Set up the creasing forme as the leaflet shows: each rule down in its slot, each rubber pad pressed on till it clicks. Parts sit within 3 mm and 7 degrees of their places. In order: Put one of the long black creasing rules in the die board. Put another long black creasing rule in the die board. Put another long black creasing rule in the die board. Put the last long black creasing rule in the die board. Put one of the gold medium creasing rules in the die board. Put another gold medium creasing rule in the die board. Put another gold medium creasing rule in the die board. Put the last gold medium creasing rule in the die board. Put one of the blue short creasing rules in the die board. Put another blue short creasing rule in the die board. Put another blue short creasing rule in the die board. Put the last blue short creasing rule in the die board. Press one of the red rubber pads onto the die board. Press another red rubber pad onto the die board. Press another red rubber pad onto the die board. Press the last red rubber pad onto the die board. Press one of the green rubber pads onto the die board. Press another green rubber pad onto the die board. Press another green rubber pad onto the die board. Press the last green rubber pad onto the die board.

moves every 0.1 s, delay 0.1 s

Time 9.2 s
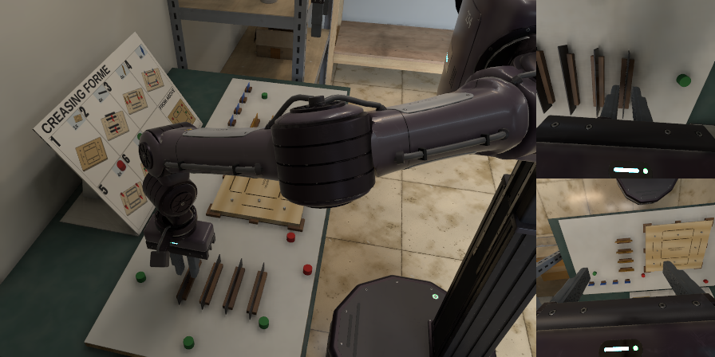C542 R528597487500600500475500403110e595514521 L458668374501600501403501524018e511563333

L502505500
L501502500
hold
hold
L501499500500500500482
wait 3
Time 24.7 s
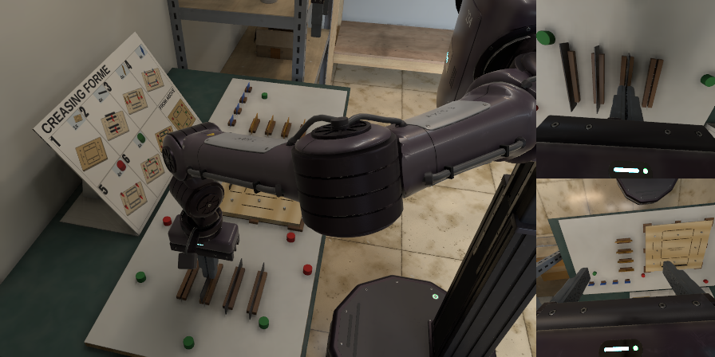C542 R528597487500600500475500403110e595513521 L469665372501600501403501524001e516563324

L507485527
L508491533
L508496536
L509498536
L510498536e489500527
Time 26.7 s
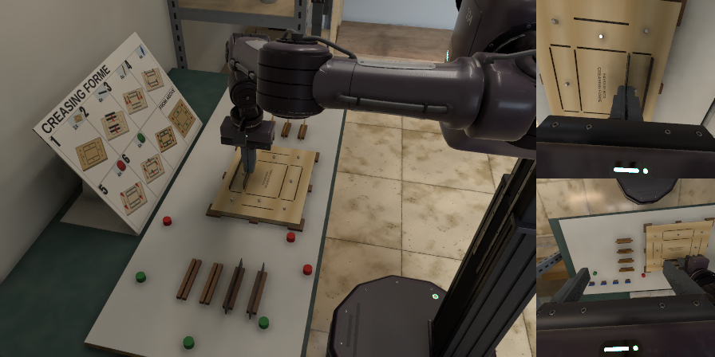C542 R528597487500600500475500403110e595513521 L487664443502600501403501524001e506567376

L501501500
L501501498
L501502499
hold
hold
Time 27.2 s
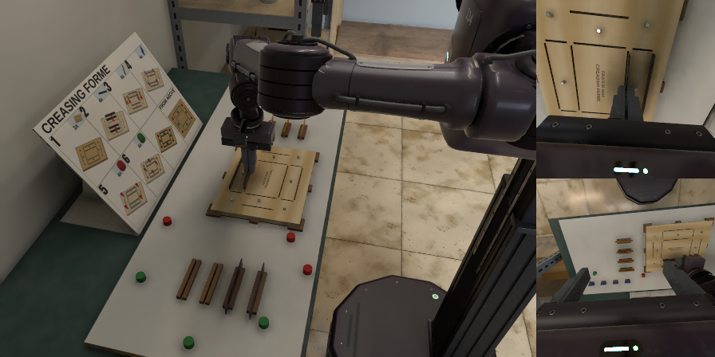C542 R528597487500600500475500403110e595513521 L487666444501600501403501524001e507568378

hold
L501499498
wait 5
L501499498
hold
hold
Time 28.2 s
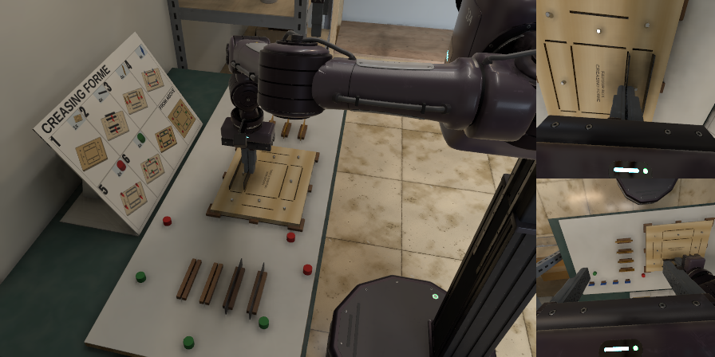C542 R528597487500600500475500403110e595513521 L487666443501600501403501524001e507568378

hold
L501500498
L501501498
L502501498
hold
hold
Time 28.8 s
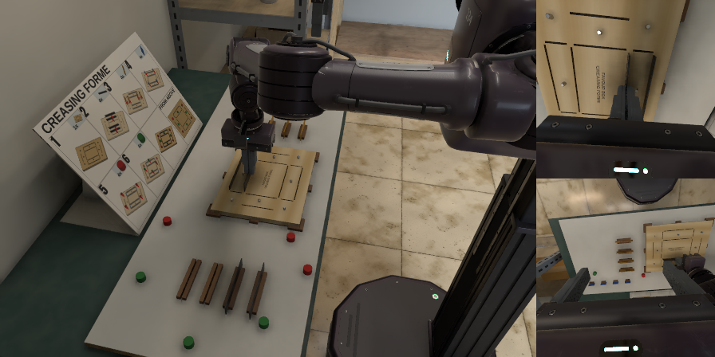C542 R528597487500600500475500403110e595513521 L487667443501600501403501524001e507569378

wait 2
L501500499
L502500499
L502500499
L501501498
L501501498
L501501498
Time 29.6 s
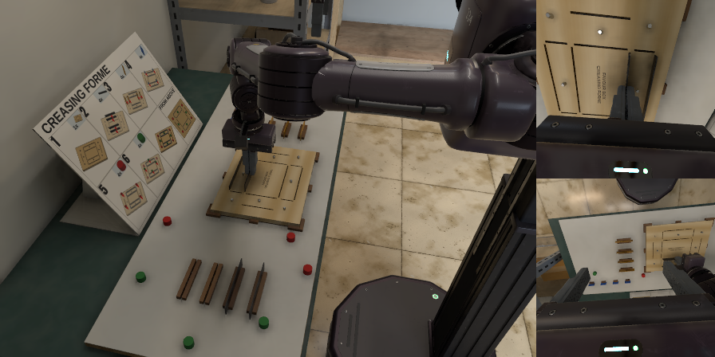C542 R528597487500600500475500403110e595513521 L487667443501600501403501524001e507569378

L501502499
hold
L502502498
hold
hold
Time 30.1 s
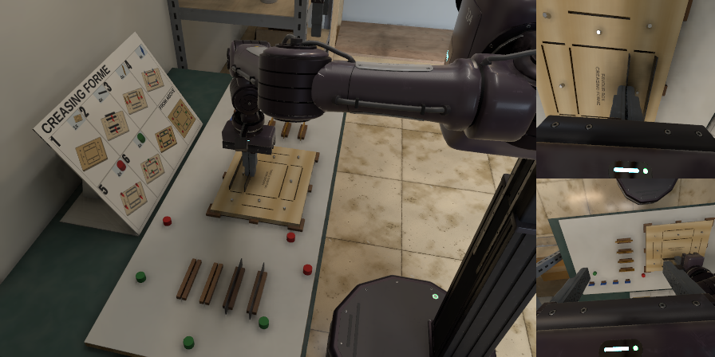C542 R528597487500600500475500403110e595513521 L487668443501600501403501524001e507569378

hold
L502500499e500498504
L501502498
L501502499
L501502499
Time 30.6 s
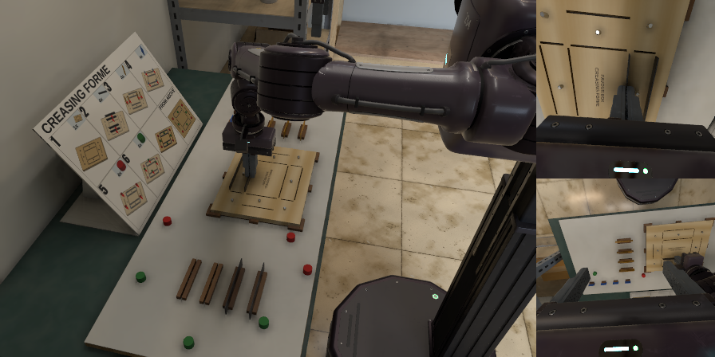C542 R528597487500600500475500403110e595514521 L487669443501600501403501524001e507569378

L501503499
L501503499
hold
hold
L501499499500500500515
L501498499500500500508
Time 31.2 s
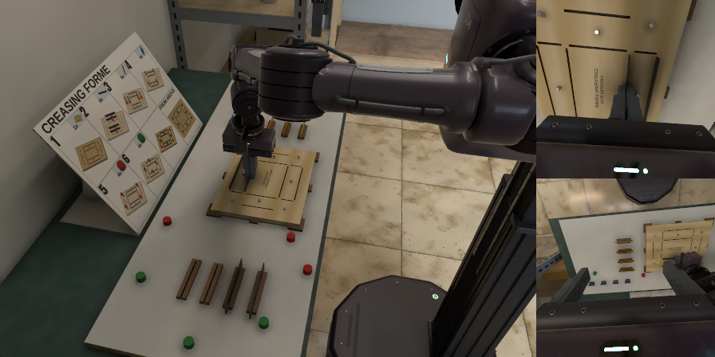C542 R528597487500600500475500403110e595514521 L487670443501600501403501524001e507570378

hold
hold
hold
hold
hold
hold
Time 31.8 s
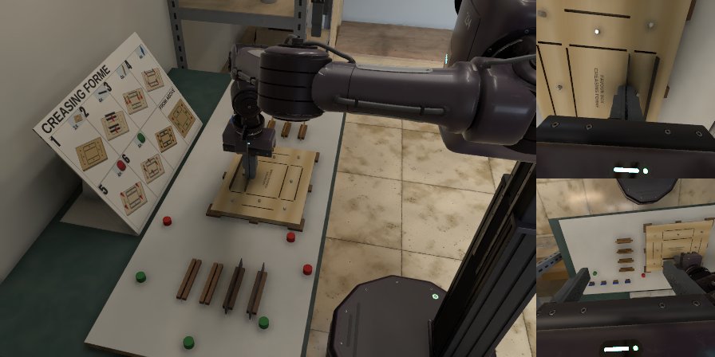C542 R528597487500600500475500403110e595514521 L487670443501600501403501524004e507570378

hold
hold
L501497499
L501493498500500500507
L500488496
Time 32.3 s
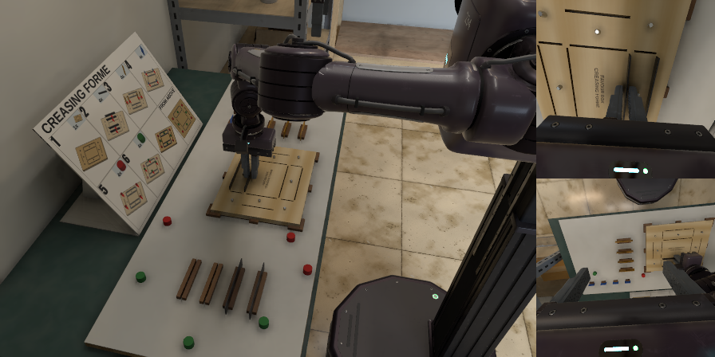C542 R528597487500600500475500403110e595514521 L487669443501600501403501524008e507569378

L500484493
L499484482
L498486469
L498491461
L499496458
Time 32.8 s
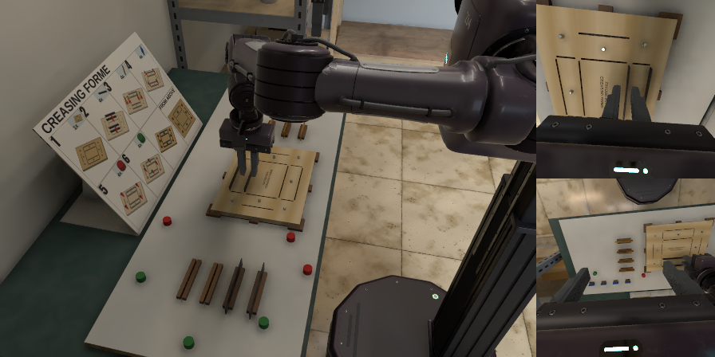C542 R528597487500600500475500403110e595514521 L486662436501600501403501524015e506565369

L499498458e501494464
L499499458
L499500459
L498501458
L497501458
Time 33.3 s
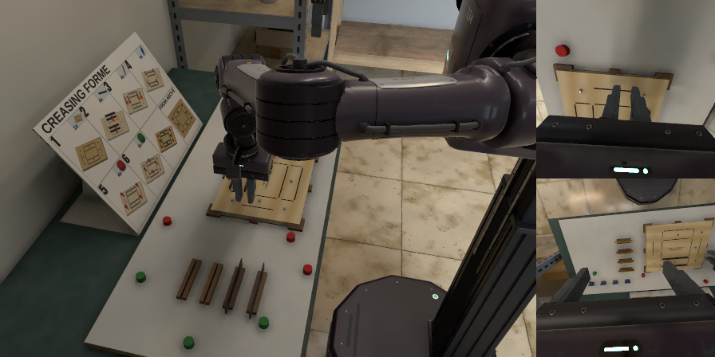C542 R528597487500600500475500403110e595513522 L485661413501600501403501524015e507562348

L498501459e510496470
L498500459
L498499458
L498499458
L498501460
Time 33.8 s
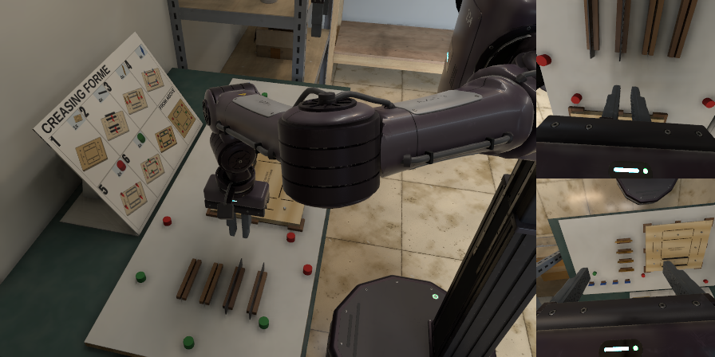C542 R528597487500600500475500403110e595513521 L483662389501600501403501524015e513561329

L498506462
L498510466e511502484
L498510475
L499508483
L500507491
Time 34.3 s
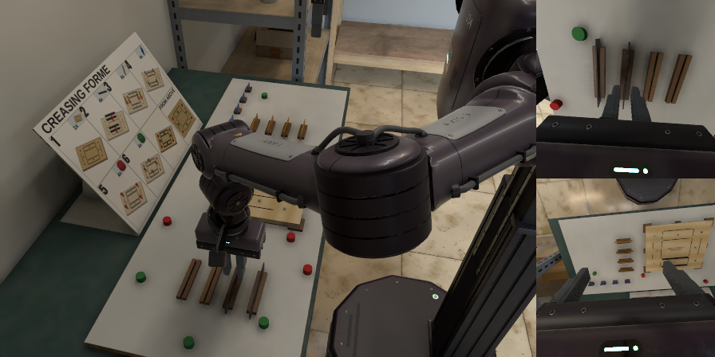C542 R528597487500600500475500403110e595514521 L481665370501600501403501524015e520562317

L501506498
L501505501
L501505502
L501505501
L501504500
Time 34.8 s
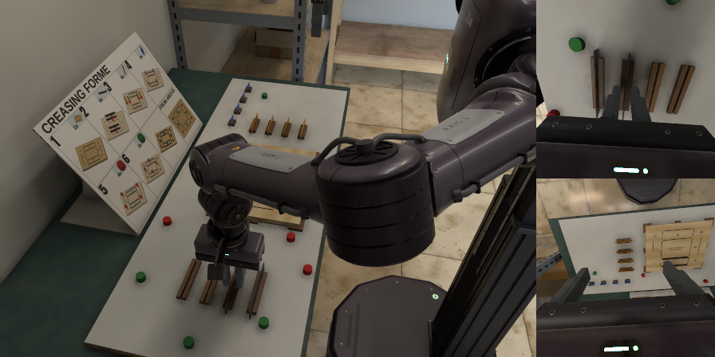C542 R528597487500600500475500403110e595514521 L480669368501600501403501524015e520564317

L502502500
L502502500
hold
hold
L501499501500500500485
